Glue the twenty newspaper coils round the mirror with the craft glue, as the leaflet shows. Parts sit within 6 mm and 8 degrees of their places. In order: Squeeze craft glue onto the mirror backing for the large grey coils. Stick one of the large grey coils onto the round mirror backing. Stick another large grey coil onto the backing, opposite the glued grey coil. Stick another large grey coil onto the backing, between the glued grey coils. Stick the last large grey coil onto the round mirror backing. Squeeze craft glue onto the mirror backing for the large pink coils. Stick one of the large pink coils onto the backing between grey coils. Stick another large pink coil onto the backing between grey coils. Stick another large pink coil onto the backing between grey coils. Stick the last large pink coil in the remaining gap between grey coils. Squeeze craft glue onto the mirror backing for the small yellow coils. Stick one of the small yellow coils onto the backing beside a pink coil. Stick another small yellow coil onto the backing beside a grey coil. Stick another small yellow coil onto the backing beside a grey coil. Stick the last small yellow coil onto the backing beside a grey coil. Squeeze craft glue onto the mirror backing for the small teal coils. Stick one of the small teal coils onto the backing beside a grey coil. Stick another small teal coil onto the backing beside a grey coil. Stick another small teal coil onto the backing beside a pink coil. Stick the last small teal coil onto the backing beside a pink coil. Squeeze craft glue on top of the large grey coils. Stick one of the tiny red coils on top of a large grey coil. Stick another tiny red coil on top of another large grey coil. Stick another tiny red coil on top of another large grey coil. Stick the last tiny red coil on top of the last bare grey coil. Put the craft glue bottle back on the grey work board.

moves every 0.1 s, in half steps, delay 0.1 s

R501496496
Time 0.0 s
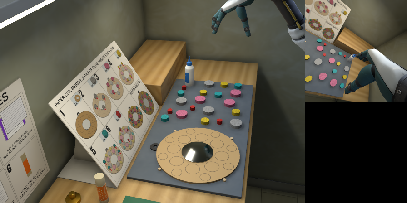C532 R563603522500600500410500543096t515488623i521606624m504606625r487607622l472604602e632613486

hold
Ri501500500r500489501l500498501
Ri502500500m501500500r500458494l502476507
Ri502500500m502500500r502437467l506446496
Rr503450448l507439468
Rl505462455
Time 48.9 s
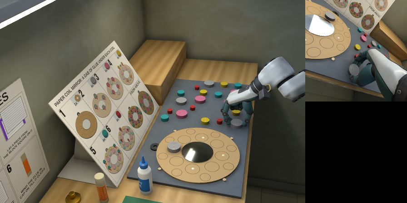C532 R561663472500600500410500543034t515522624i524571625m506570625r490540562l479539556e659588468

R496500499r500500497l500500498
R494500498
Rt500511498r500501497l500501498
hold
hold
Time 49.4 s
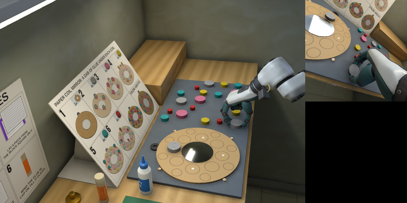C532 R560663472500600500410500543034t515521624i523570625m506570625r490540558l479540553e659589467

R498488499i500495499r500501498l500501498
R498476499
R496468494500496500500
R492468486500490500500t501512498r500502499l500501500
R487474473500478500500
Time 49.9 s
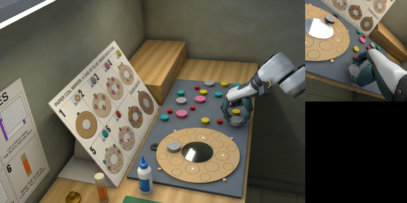C532 R560658471500600500409500541034t514521624i524570625m506570625r490542556l478542551e655578476

R481480465500468500500
R477486459500460500500
R476488457501458498500
R476492457500460500500
R477494455500460500500
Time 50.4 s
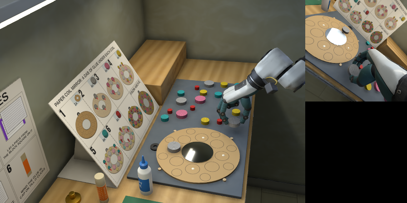C532 R556655463500600500401500514034t514521624i524570625m506570625r490543556l478542551e653576477

R478496455500458500500
R477496455500458500500
R477496455500458500500
R477498453500458500500
R477498453500458500500
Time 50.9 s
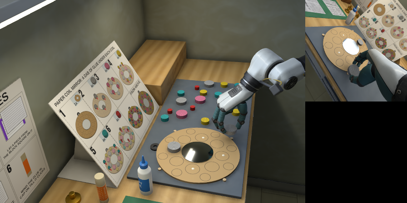C532 R550655452500600500403500477034t514521624i524570625m506570625r490543556l478542551e651591470

R477498453500458500500
R477500453500458500500
R478502455500458500500
R477502455500458500500
R478504457500460500500
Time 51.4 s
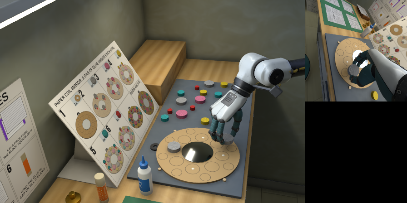C532 R545656441500600500417500445034t514522624i524570625m506570625r490543556l478542551e644605460

R479506460500462500500
R481508465500468500500
R485516471500480500500
R491526479
R498528489
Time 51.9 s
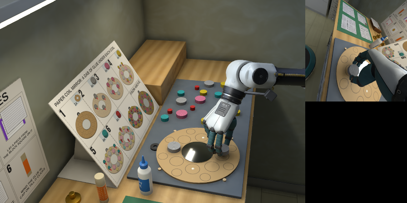C532 R542659434500600500431500428034t514522624i524570625m506570625r490543556l478542551e636614451

R500520496500500500500
R501510498
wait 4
Rt501506499i499497499m500497499
Rt501500500i500500501m500499500
Rt500498500i500502500m500502500
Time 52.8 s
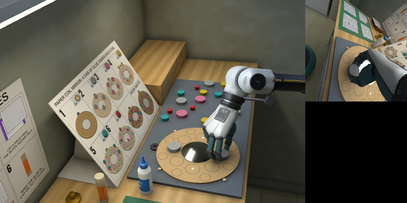C532 R541662433499600500431500428034t515521624i524570625m506570625r490543556l478542551e635616447

Rt500496500i500504500m500504500
Rt500495500i500507500m500507500r500499502l500499501
Rt500494500i500506500m500506500r500497503l501498505
Ri500505500m500503500r500498506l500499503
Rt500496500i500504500r500499504l501498505
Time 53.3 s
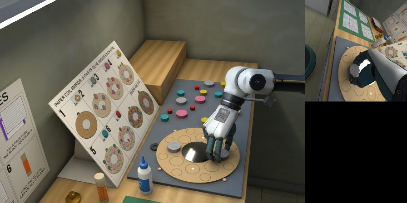C532 R541662433500600500431500428044t515517624i524575625m506576625r490541558l478541553e635617447

R500494500l500499504
R500480500r500500502
R499468508500502500500t501500500i499500500r500500502l500500502
R500468523500506500500t500502500i500498500r500500502
R502476546500516500500t500498500i500503500m500505500r500500502l501500501
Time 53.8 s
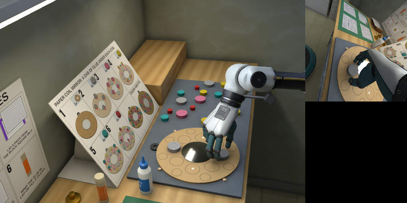C532 R541659434500600500430500428049t515514624i523579625m506577625r490540563l478539559e636613452

R504482563500528500500r500500502
R506486575500536500500i500503500r500500502
R506488579500542500500m500501500
R506490579500542500500
R506492579500544500500
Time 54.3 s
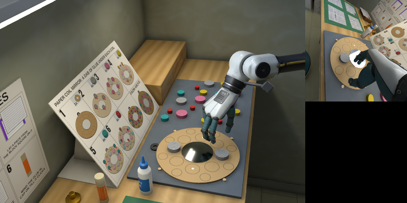C532 R543655451500600500414500449055t515512624i524582625m506582625r490540566l479539559e642596469

R506492579500542500500
R505492581502542501500
R504492581502542501500
R502496578500544500500
R502496578500544500500
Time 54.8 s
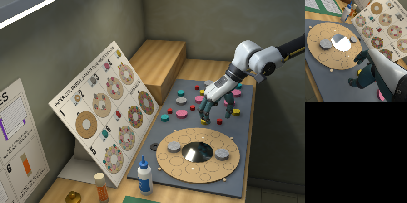C532 R544654471500600500402500482055t515512624i524582625m506582625r490540566l479539559e643578479

R504498579501544498500
R505498581503542499500
R504496581502544501500
R504496581502544501500
R506496579500544500500
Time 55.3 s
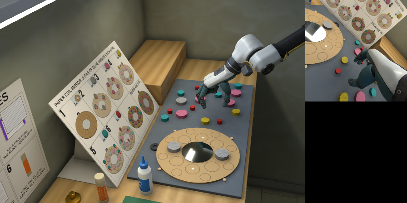C532 R545654491500600500402500519055t515512624i524582625m506582625r490540566l479539559e642573481

R506496579500542500500
R506496579500542500500
R504500579502542501500
R504502579503544499500
R504504581503544499500
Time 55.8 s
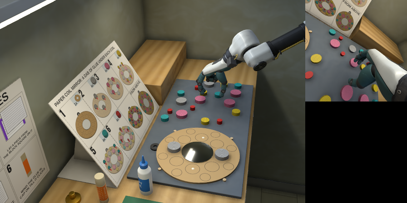C532 R546654511500600500415500552055t515512624i524582625m506582625r490540566l479539559e641579479

R506502579500542500500
R506504579500542500500
R504506579502544501500
R503508572503540499500
R504510568503536499500
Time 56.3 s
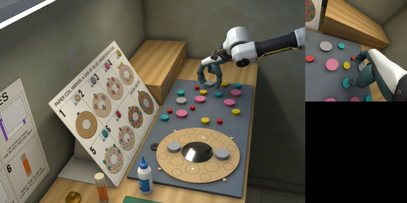C532 R547656531500600500439500579055t515512624i524582625m506582625r490540566l479539559e632591474

R504514557503526499500
R504524546
R501528530
R501526513
R502518501
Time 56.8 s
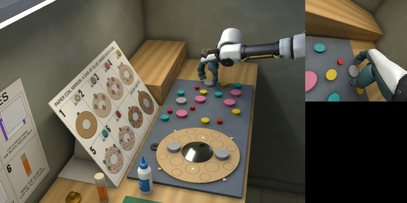C532 R548662543500600500451500587055t515512624i524582625m506582625r490540566l479539559e620597469

R502508494500500500500
hold
R501498496
Rt500505500i500495500m500495500
hold
